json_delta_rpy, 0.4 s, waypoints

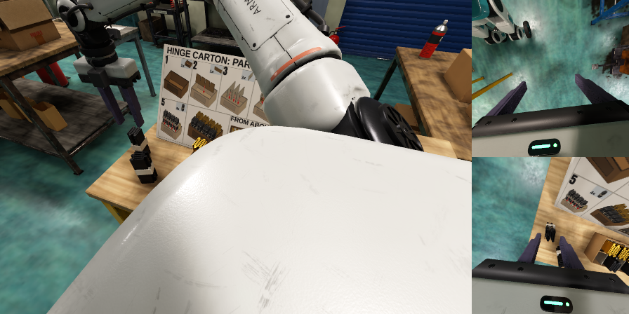R 547 -438 139, 0 0 -100, -99 -17 0, 49. L 376 462 346, 0 0 -100, 0 100 0, 128. Base. Head -70 46. Camera 98 -76 503, 24 -65 -72, -94 -34 0

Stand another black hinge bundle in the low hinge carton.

{"right": {"position": {"x": -0.2, "y": -1.4, "z": -32.3}, "grip": 0.36}, "base": {"forward": -0.2, "left": 0.0, "turn_left": 0.0}}
